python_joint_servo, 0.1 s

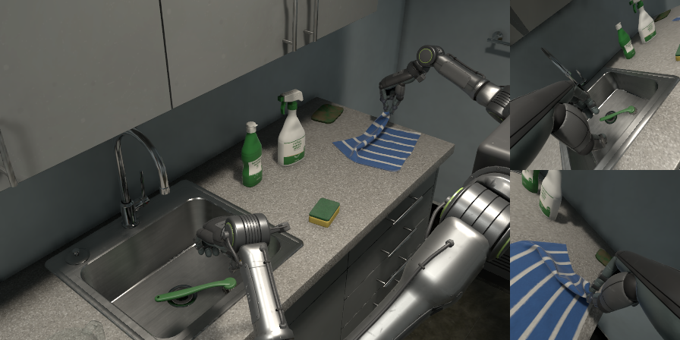R joints 32 53 65 65 -72 -30, 714 -614 1010, 1 -1 -100, 94 33 0, 0, tips 18 46 149, 22 62 150, 8 54 74, -12 52 66, -26 50 60. L joints 13 51 123 53 -75 12, 581 389 1065, 16 -6 -98, -92 34 -17, 44, tips 18 -25 148, 25 -86 149, 5 -86 149, -15 -87 145, -33 -90 130. Torso joints 837. Camera -124 1068 1963, 56 -62 -55, -75 -66 -2
right.servo_j([0.564, 0.917, 1.134, 1.135, -1.255, -0.531])
right.gripper.move(0.000)
right.move_thumb(0.018, 0.046, 0.149)
right.move_index(0.022, 0.062, 0.150)
right.move_middle(0.008, 0.054, 0.074)
right.move_ring(-0.012, 0.052, 0.066)
right.move_little(-0.026, 0.050, 0.060)
left.servo_j([0.231, 0.898, 2.148, 0.926, -1.302, 0.213])
left.gripper.move(0.044)
left.move_thumb(0.018, -0.025, 0.148)
left.move_index(0.025, -0.086, 0.149)
left.move_middle(0.005, -0.086, 0.149)
left.move_ring(-0.015, -0.087, 0.145)
left.move_little(-0.033, -0.090, 0.130)
torso.move(0.837)

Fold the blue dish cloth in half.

right.servo_j([0.525, 0.940, 1.099, 1.268, -1.288, -0.747])
right.move_thumb(0.020, 0.062, 0.143)
right.move_index(0.023, 0.046, 0.144)
right.move_ring(-0.012, 0.051, 0.067)
left.servo_j([0.231, 0.897, 2.147, 0.925, -1.303, 0.212])
left.move_middle(0.005, -0.087, 0.149)
